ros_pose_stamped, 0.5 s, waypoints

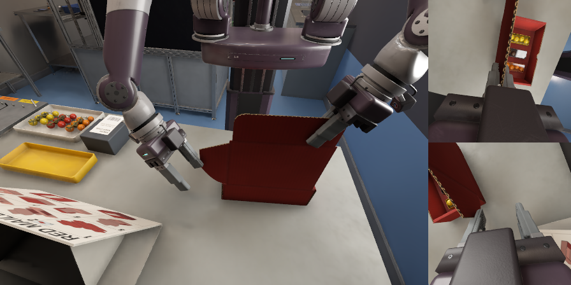R 540 -194 170, 17 56 -81, 95 -30 0, 59. L 496 69 261, 0 -42 -91, -100 0 0, 7. Base. Camera 815 -118 527, -73 -5 -68, -8 100 0
right_pose: {position: {x: 0.5399, y: -0.1944, z: 0.1700}, orientation: {x: -0.766, y: -0.562, z: -0.249, w: 0.186}}
right_gripper: {position: 0.0595}
left_pose: {position: {x: 0.4961, y: 0.0688, z: 0.2612}, orientation: {x: 0.690, y: -0.691, z: 0.152, w: 0.155}}
left_gripper: {position: 0.0065}
base: {forward: 0.0000, left: 0.0000, turn_left: 0.000}

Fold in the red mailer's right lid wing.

right_pose: {position: {x: 0.4948, y: -0.1690, z: 0.1693}, orientation: {x: -0.763, y: -0.568, z: -0.247, w: 0.186}}
left_pose: {position: {x: 0.4958, y: 0.0691, z: 0.2607}, orientation: {x: 0.690, y: -0.691, z: 0.151, w: 0.155}}
left_gripper: {position: 0.0000}
base: {forward: 0.0000, left: 0.0001, turn_left: 0.000}
